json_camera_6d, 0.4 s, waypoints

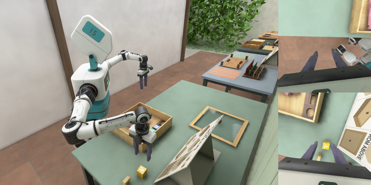R 19 325 837, 2 87 49, 83 26 -49, 62. L 41 -56 1479, 2 88 48, -53 42 -74, 60. Base. Camera 801, -3 -88 -48
{"right": {"position": [0.019, 0.325, 0.837], "rotation": [0.557, -0.418, 0.718, 0.830, 0.257, -0.494], "gripper": 0.062}, "left": {"position": [0.041, -0.056, 1.479], "rotation": [0.849, 0.237, -0.473, -0.528, 0.416, -0.740], "gripper": 0.060}, "base": [0.000, 0.000, 0.000]}

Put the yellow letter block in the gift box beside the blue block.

{"right": {"position": [0.016, 0.361, 0.825], "rotation": [0.558, -0.414, 0.719, 0.829, 0.254, -0.497], "gripper": 0.062}, "left": {"position": [0.041, -0.056, 1.479], "rotation": [0.849, 0.238, -0.473, -0.529, 0.416, -0.740], "gripper": 0.060}, "base": [0.000, 0.000, 0.000]}
